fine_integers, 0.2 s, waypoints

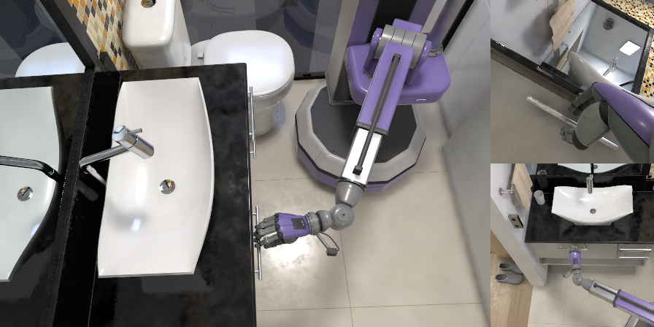R 682 -487 227, 24 -81 -54, 0 -56 83, 30, tips 15 25 122, 21 70 123, 4 70 123, -12 70 120, -28 72 108. Camera 928 -479 1307, -42 -4 -91, 3 100 -6
68220,-48684,22689,21467,1411,2616,2986,1501,2525,12193,2093,7017,12283,406,7005,12279,-1241,7038,11980,-2765,7208,10751

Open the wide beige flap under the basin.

68617,-50065,21698,21493,1368,2712,2278,1501,3025,12193,2093,6617,12283,406,6505,12279,-1241,6438,11980,-2765,6408,10751
